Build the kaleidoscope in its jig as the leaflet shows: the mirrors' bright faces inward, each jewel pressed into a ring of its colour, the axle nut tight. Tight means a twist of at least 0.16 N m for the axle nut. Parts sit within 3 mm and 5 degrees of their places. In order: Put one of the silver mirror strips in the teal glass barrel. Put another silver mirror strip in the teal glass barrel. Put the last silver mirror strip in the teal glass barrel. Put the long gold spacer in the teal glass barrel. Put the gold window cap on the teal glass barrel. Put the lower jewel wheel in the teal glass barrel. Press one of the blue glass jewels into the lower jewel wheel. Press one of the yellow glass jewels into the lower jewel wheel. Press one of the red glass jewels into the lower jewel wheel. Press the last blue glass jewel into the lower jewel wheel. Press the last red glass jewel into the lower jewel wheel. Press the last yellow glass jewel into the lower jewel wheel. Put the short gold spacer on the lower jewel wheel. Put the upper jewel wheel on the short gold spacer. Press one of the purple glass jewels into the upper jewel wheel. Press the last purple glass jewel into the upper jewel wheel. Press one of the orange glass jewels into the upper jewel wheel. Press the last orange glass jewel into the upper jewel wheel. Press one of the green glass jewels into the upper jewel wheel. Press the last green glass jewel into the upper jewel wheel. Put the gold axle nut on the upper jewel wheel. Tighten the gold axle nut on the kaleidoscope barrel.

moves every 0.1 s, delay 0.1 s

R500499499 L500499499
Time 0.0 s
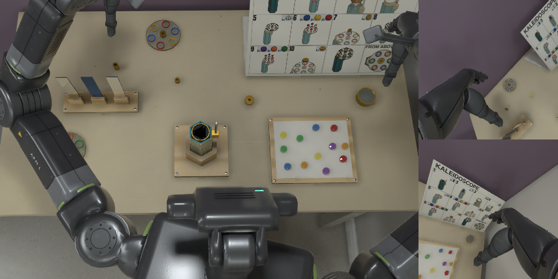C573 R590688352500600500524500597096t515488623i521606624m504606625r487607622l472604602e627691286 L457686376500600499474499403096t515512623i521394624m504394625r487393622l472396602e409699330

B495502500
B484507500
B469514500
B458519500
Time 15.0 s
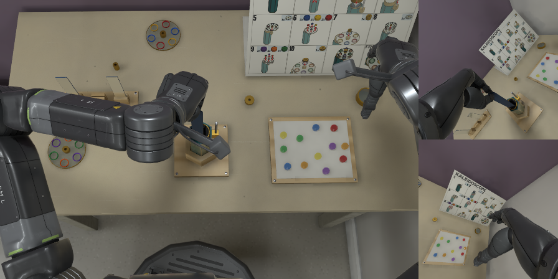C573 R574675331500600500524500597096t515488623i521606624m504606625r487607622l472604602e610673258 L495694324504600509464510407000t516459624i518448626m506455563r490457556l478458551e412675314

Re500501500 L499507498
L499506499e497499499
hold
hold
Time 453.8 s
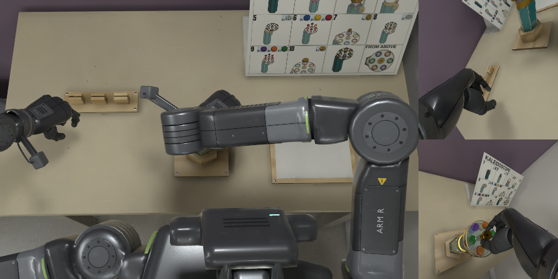C573 R507718328501600500565499576012t516528625i515565625m507545563r490543556l478542551e566650300 L418741330499600499434499425013t515473625i515433625m507456574r490460566l479461560e381702240

Rt500498500i500503500
Rt500497500
Ri500501500
Rt500498500m500499504r500499502l500499501
Ri500501500m500499506r500498506l500500503
Rr500498504l500499504
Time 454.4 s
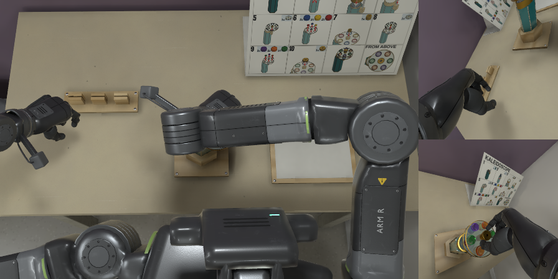C573 R507718328501600500565499576017t515525625i515568625m507545563r490543556l478542551e566650300 L418741330499600499434499425013t515473625i515433625m507456574r490460566l479461560e381702240

Rm499500506r500497504l501498506
Rm499500506r500498504
Rm500500502l500499502
Rm500500502l500500502
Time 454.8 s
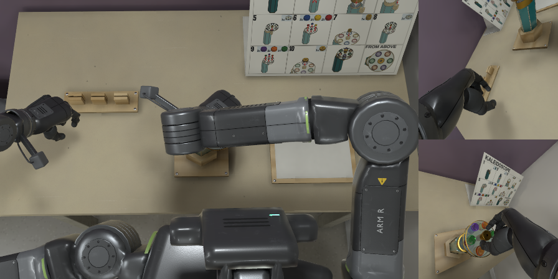C573 R507718328501600500565499576017t515524625i515569625m506544571r490539562l479539557e566650300 L418741330499600499434499425013t515473625i515433625m507456574r490460566l479461560e381702240

Rm500500502r500500502
Rm500500502
Rr500501501
Rm500500501r500501501
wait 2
R501500500500493500500
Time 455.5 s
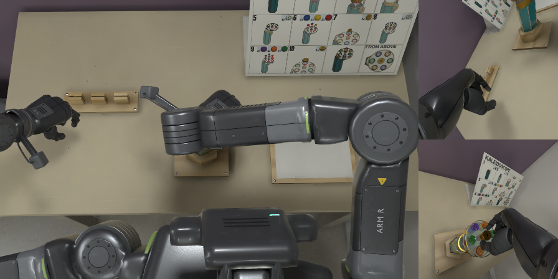C573 R507718328501600500565499576017t515524625i515570625m506543574r490540566l478539559e566650300 L418741330499600499434499425013t515473625i515433625m507456574r490460566l479461560e381702240

R501500500500481500500
R502499500500472500500
R502499500500468500500
R501500500500468500500
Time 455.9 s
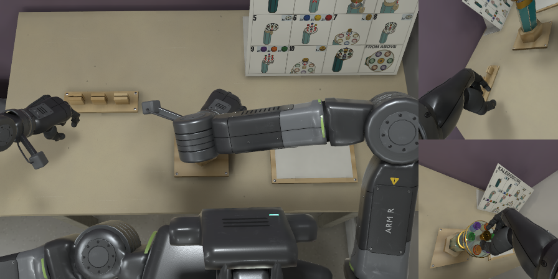C573 R506718328501600501540499591017t515524625i515570625m506543574r490540566l478539559e572650300 L418741330499600499434499425013t515473625i515433625m507456574r490460566l479461560e381702240

R501500500500468500500
R501499500499468501500
R501499500499468501500
R501499500500468500500
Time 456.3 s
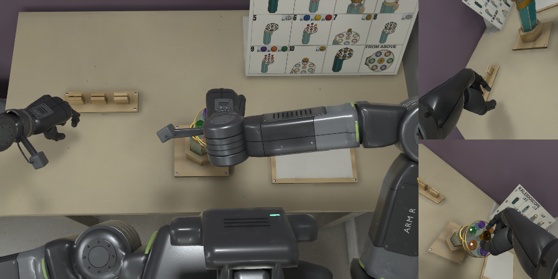C573 R506718328501600500495500600017t515524625i515570625m506543574r490540566l478539559e585654300 L418741330499600499434499425013t515473625i515433625m507456574r490460566l479461560e381702240

R501499500500475500500
R501499500500487501500
R501500500
hold
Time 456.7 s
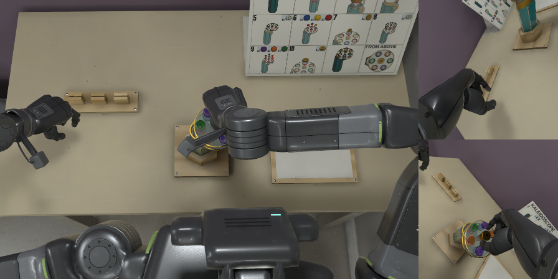C573 R506718328500600501466499594017t515524625i515570625m506543574r490540566l478539559e594658300 L418741330499600499434499425013t515473625i515433625m507456574r490460566l479461560e381702240

hold
R502499500500500500500
hold
R501499500
hold
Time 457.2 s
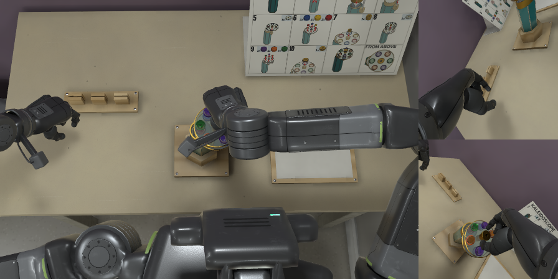C573 R506718328500600501466499594017t515524625i515570625m506543574r490540566l478539559e594658300 L418741330499600499434499425013t515473625i515433625m507456574r490460566l479461560e381702240

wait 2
Rt500506500i500496500
hold
Rt500506500i500496500
Rt500500499i500496500
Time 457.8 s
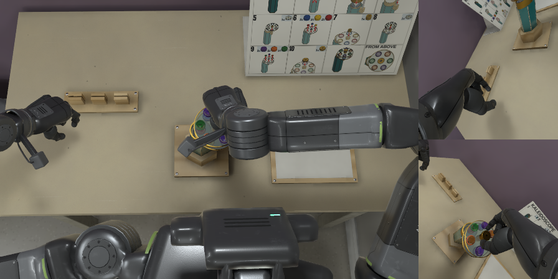C573 R506718328500600501466499594013t515527625i516567625m506543574r490540566l478539559e594658300 L418741330499600499434499425013t515473625i515433625m507456574r490460566l479461560e381702240

Ri500496500
Ri500495500
Rt500502500i500499500
Rt500507499i500495499m500500499r500500499
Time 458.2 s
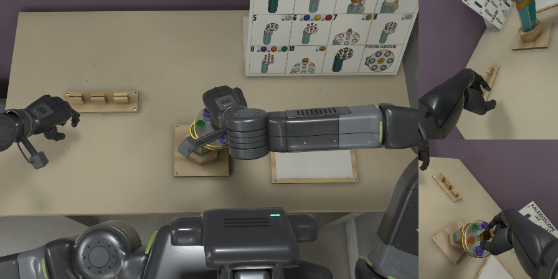C573 R506718328500600501466499594013t515526624i516563626m506543574r490540566l478539559e594658300 L418741330499600499434499425013t515473625i515433625m507456574r490460566l479461560e381702240

Rt501513498i501491497m500500497r500500497l500500498
Rt501515496i501488496l501500497
Rm500500497r500500497
Rt501515496i502487496m500500497r500500497l501501498
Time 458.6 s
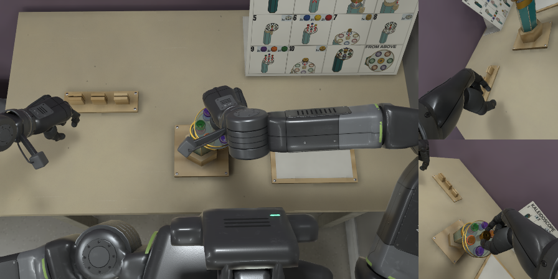C573 R506718328500600501466499594011t515528625i515562625m506544572r490540563l479540558e594658300 L418741330499600499434499425013t515473625i515433625m507456574r490460566l479461560e381702240

Rm500500497l500500498
Rm500500497r500500497l500500498
Rm500500497r500500497l500500498
hold
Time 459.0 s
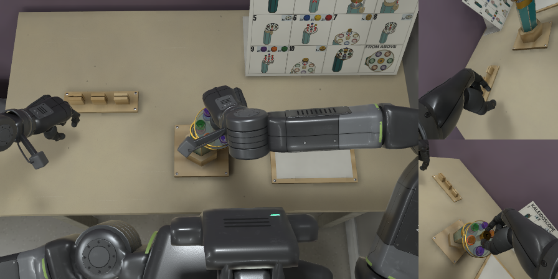C573 R506718328500600501466499594010t515528624i515562625m506544568r491540559l479540554e594658300 L418741330499600499434499425013t515473625i515433625m507456574r490460566l479461560e381702240

Rm500500497r499501498l500501498
hold
Rm500500497r500501498l500501498
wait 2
Rm500501499r499502499l500501499
hold
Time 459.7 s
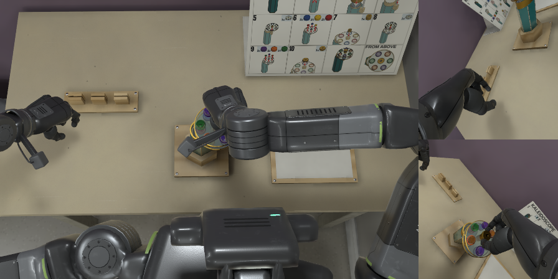C573 R506718328500600501466499594011t515528624i515562625m507545563r490542556l478542551e594658300 L418741330499600499434499425013t515473625i515433625m507456574r490460566l479461560e381702240

hold
R501500500500504500500
R501500500500510500500
R501499500500514500500
R501499500500516500500
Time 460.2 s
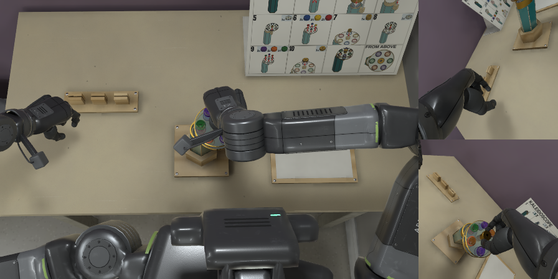C573 R506718328500600501475499597011t514528624i515562625m507545563r490543556l478542551e592658300 L418741330498600499434499425013t515473625i515433625m507456574r490460566l479461560e381702240

R501500500500516500500t502511498i501491498
R502500500500516500500t503507499i501495499l500499501
R502499500500516500500i501494498m500500501r500500501l501499501
R502499500500516500500t504508498m500500502r500500502l501499502
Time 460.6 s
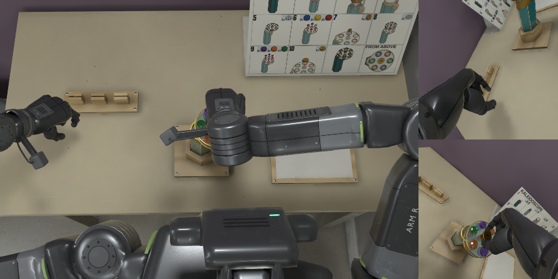C573 R506718328500600501501499600011t513528625i516563626m507545563r490543556l478541551e585654301 L418741330499600499434499425013t515473625i515433625m507456574r490460566l479461560e381702240

R501500500500516500500t503509498i500492498l501500501
R501500500500516500500t503511498i500491498m499500500r500501500
R501499500500516500500t501510497i501490497m500500499r500500499l500500499
R502499500500517499500t501511497i502489496
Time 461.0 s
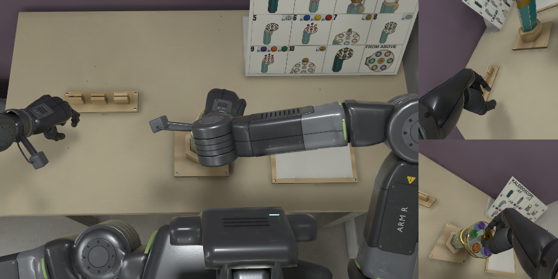C573 R506718328500600501521499598008t515530624i515562625m506545564r490543557l478541552e580653301 L418742330499600499434499425013t515473625i515433625m507456574r490460566l479461560e381702240

R502500500500517499500t502512497i502487496m500500499r500500499l500500499
R501499500500516500500i501489496
R501499500500516500500
R502499499500516500500t499509497i501489496
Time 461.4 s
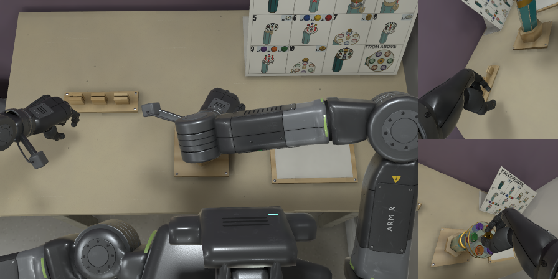C573 R505718329501600501546499589004t517533624i516560625m506545563r490543556l478541551e572652301 L418742330499600499434498425013t515473625i515433625m507456574r490460566l479461560e381702240

R502499499500516500500
R501499500500516500500
R501499500499512500500
R501499499499506500500
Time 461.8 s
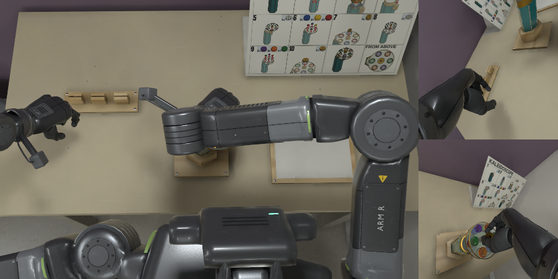C573 R506718329501600501564499577001t517536623i516558624m506545563r490543556l478541551e566652301 L418742330499600499434498425013t515473625i515433625m507456574r490460566l479461560e381702240

Rt498506498i501491497
hold
Rt498506498
R501499499500500500500t499503499i501496499
Rt501500500i500501500
Rt500499500
Rt500498500i499502500
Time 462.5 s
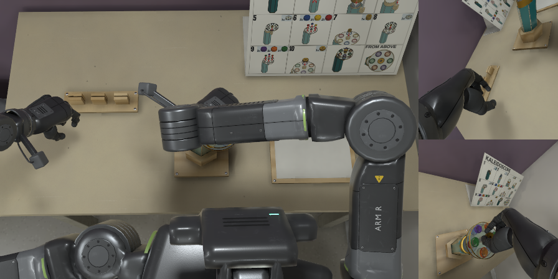C573 R506718329501600500565499576001t517535623i516558624m506545563r490543556l478541551e566652301 L418741330499600499434499425013t515473625i515433625m507456574r490460566l479461560e381702240

Rt500498500i500502500
Rt500497500i500503500
Rt499493501i500508501m500498503r500499502l500499501
Rt498492501i499509501m500497505r500497504l501498505
Rt498493501m500499507r500498506l500499504
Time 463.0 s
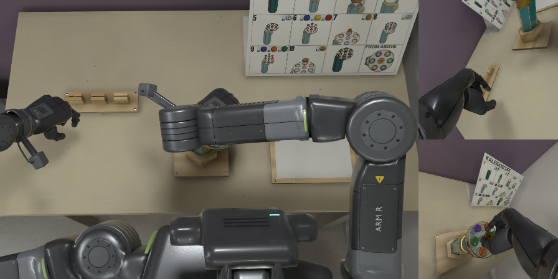C573 R506718329501600500565499576011t517528624i516567625m506543566r490541558l478540553e566652301 L418741330499600499434499425013t515473625i515433625m507456574r490460566l479461560e381702240

Rm500500506r500499503
Rm500500503r500500502l500500502
Rm500500502r500500502
Rm500500502
Rr500500502l501500502
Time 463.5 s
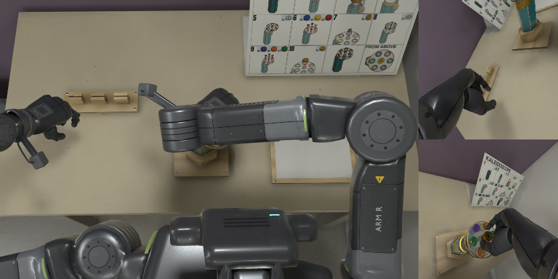C573 R506718329501600500565499576017t515525624i515570625m506542571r490540563l478540557e566652301 L418741330499600499434499425013t515473625i515433625m507456574r490460566l479461560e381702240

Rt500499500m500501502r500500502
Rr500500502
Rm500501502r500500502l500500501
hold
Rl500499501
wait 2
R502500500500493500500
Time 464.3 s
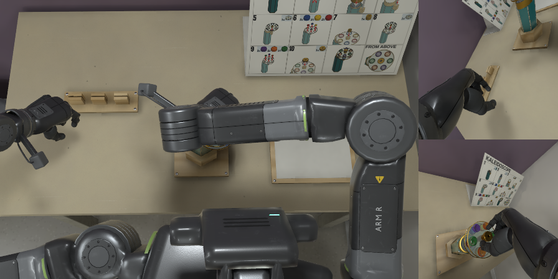C573 R506718329501600500565499576018t515524624i515570625m506543574r490540566l479539560e566652301 L418741330499600499434499425013t515473625i515433625m507456574r490460566l479461560e381702240

R503500501500481500500
R504499501500472501500
R504499501500468501500
R503499501500467500500
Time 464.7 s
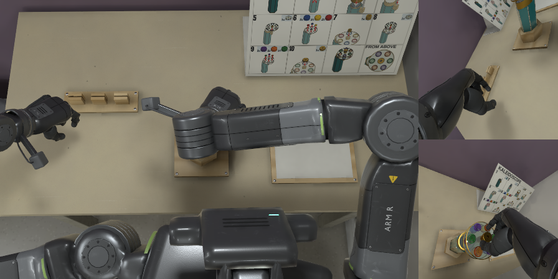C573 R506718329500600500541500591018t515524624i515570625m506543574r490540566l479539560e572652301 L418741330499600499434499425013t515473625i515433625m507456574r490460566l479461560e381702240

R502500501500468500500
R502499501500468500500
R502499501500468500500t499501500
R503499501500469500500
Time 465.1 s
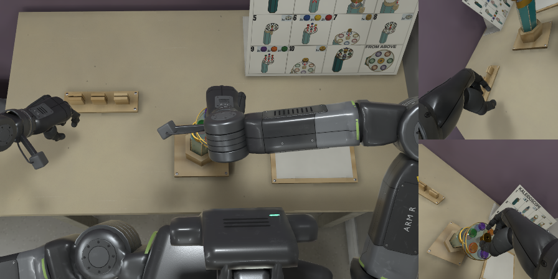C573 R506718329501600500495500600019t517523624i515570625m506543574r490540566l479539560e585655301 L418741330499600499434499425013t515473625i515433625m507456574r490460566l479461560e381702240

R503500501500475501500
R503500501500487501500t498503500
R502500501
Rt498504499
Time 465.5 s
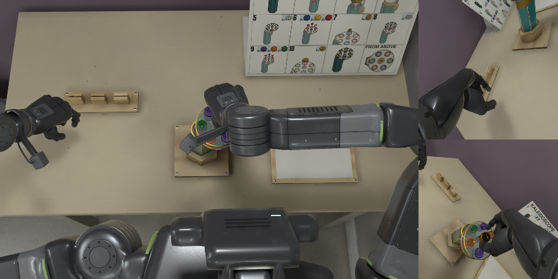C573 R506718329500600501467499594019t515522625i515570625m506543574r490540566l479539560e595660300 L418741330498600499434499425013t515473625i515433625m507456574r490460566l479461560e381702240

hold
hold
hold
hold
Rt501500500i500496500
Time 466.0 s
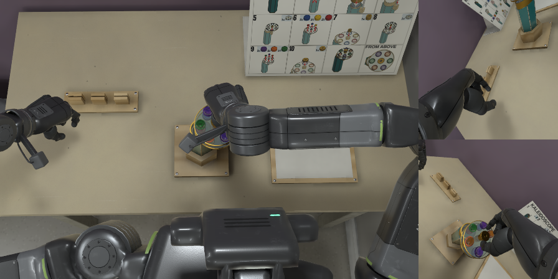C573 R506718329500600501467499594018t514524624i515570625m506543574r490540566l479539560e595660300 L418741330499600499434499425013t515473625i515433625m507456574r490460566l479461560e381702240

Rt501499500
Ri500496500
Ri500496500
Ri500496500
Ri500495500
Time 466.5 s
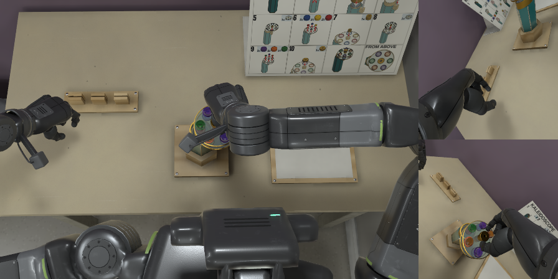C573 R506718329500600501467499594017t515522624i515565625m506543574r490540566l479539560e595660301 L418741330499600499434499425013t515473625i515433625m507456574r490460566l479461560e381702240

Ri500495500
Ri500495500
Ri500495500
Ri501495500
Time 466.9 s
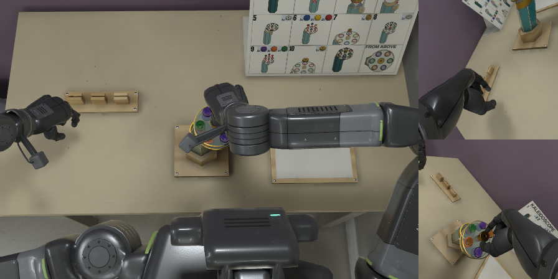C573 R506718329500600501467499594015t515522624i516560625m506543574r490540566l479539560e595660301 L418741330499600499434499425013t515473625i515433625m507456574r490460566l479461560e381702240

Ri500499500
Rt500506499i501495498m500500499r500500499l500500499
Rt501511498i502491496m500500497r500500497l501500497
hold
Rt501511498i502491497m500500497r500500497l501501497
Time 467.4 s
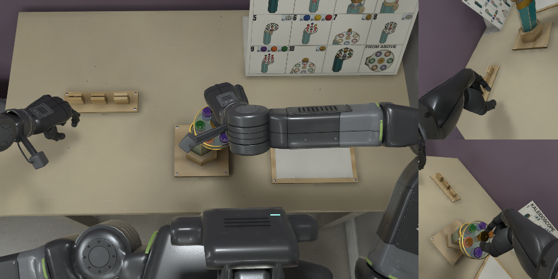C573 R506718329500600501467499594013t515523624i516557625m506544573r490540565l479539559e595660301 L418741330499600499434499425013t515473625i515433625m507456574r490460566l479461560e381702240

Ri501490497m500500497r500500497l501501497
Rm500500497
Rt501511498m500500497r500500497l500500498
Rm500500497r500500497l500500498
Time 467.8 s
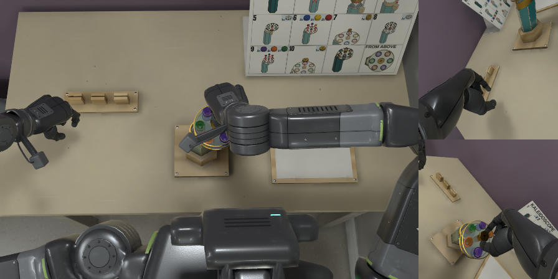C573 R506718329500600501467499594012t515523624i516557625m506544569r490540561l480540555e595660301 L418741330499600499434499425013t515473625i515433625m507456574r490460566l479461560e381702240

Rt501512498m500500497l500500498
Ri502489496m500500497r500501497l500501498
Rm500500497
Rt501512497m500500497
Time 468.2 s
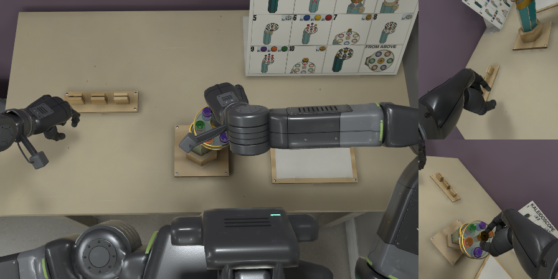C573 R506718329500600501467499594012t515523624i516557625m507544566r490541558l479540552e595660301 L418741330499600499434499425013t515473625i515433625m507456574r490460566l479461560e381702240

Rt501513497m500501498r500501499l500501499
hold
Ri502488495m500501499r499501499
R501499500r499501499
Rr500502499
Ri502488496
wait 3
R501499500500508500500
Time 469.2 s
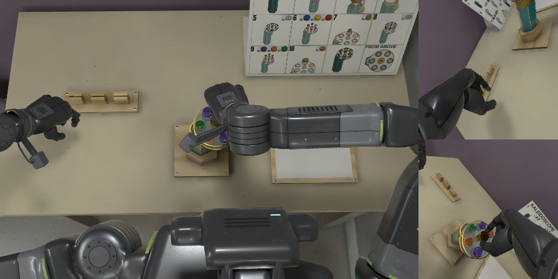C573 R506718329500600501467499594013t515524624i516557625m507545563r490543556l478541551e595660300 L418741330499600499434499425013t515473625i515433625m507456574r490460566l479461560e381702240

R501499500500522500500
R501499499500533500500
R501499499500537500500
R500499500500538500500t505513498
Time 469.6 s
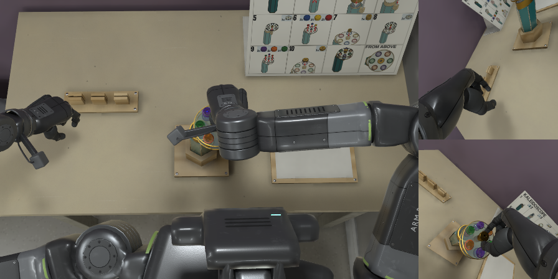C573 R507718329500600500493500600012t512524624i516557625m507545563r490543556l478541551e588657301 L418741330498600499434498425013t515473625i515433625m507456574r490460566l479461560e381702240

R501499500500539500500t508513498
R501500500500538500500
R500500500500538500500
R500500500500539500500t511512498
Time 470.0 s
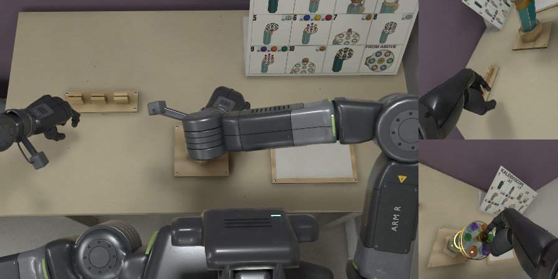C573 R508718329500600500545500589010t509525624i516555625m507545563r490543556l478541551e574653302 L418741330498600499434498425013t515473625i515433625m507456574r490460566l479461560e381702240

R499500500500530500500
R499500501501515500500
Rt513511498
hold
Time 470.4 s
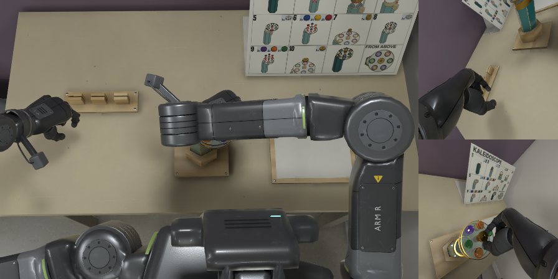C573 R509718328501600500577499564008t509527624i516555625m507545563r490543556l478541551e565654302 L418741330499600499434499425013t515473625i515433625m507456574r490460566l479461560e381702240

hold
R501500501500500500500t506505499i500496498
Rt499500500i500499500
Rt499499500i500501500
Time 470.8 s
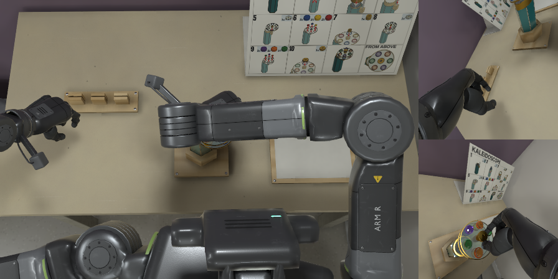C573 R509718328502600501577498564008t510527623i516555625m507545563r490543556l478541551e565653302 L418741330499600499434499425013t515473625i515433625m507456574r490460566l479461560e381702240

Rt500498500i500502500
Rt501497500i500502500
Rt502497500i500503500
Rt504493500i499512500m500498503r500498504l500500502
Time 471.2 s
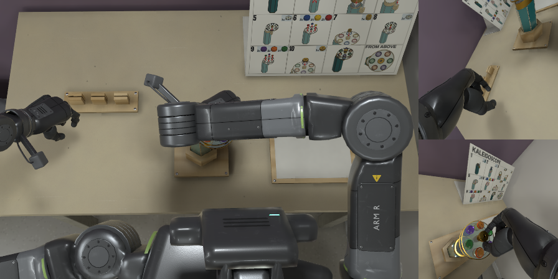C573 R509718329501600501577498564012t508524623i516558625m507545563r490543556l478541551e565653302 L418741330499600499434499425013t515473625i515433625m507456574r490460566l479461560e381702240

Rt505495501i499513500m500499503l500499503
Rt506497501m500499507r500498507l501498506
Rt503501500i499503500m500500506r500500504
Rt502504500i500499500m500500506r500500504l500500503
